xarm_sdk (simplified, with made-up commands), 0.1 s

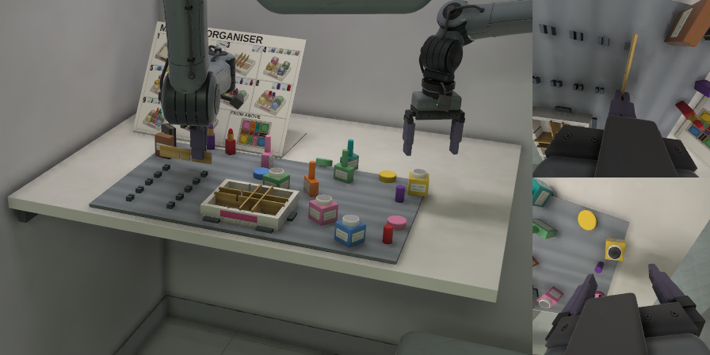R 258 -296 126, 0 0 -100, 0 -100 0, 94. L 417 195 64, 1 0 -100, 89 -46 0, 2. Base. Camera -1319 312 767, 90 -14 -40, -14 -99 3
right.set_servo_cartesian([257.7, -296.0, 125.5, 180.0, 0.0, 0.0])
right.set_gripper_position(850)
left.set_servo_cartesian([417.4, 195.3, 64.0, 179.8, -0.2, 62.5])
left.set_gripper_position(21)
base.move(0.0, 0.0, 0.0)

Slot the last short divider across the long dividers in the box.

right.set_servo_cartesian([257.8, -296.1, 125.5, 180.0, 0.0, 0.0])
left.set_servo_cartesian([409.8, 189.8, 90.0, 180.3, -0.1, 59.0])
left.set_gripper_position(3)
base.move(0.1, 0.1, 0.0)
